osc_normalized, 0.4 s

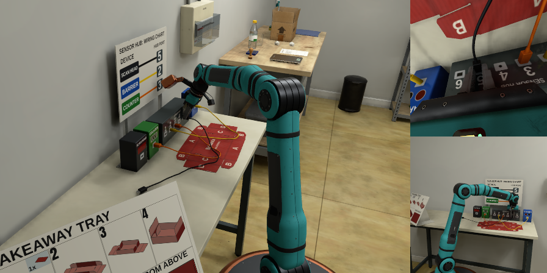R -71 -751 63, 19 -32 -93, 86 51 0, 16. Base. Camera 894 516 767, -58 -68 -45, -77 63 5

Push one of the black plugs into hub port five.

[-0.002, 0.004, 0.004, 0.000, 0.000, 0.000, 0.43, 0.000, 0.000, 0.000]
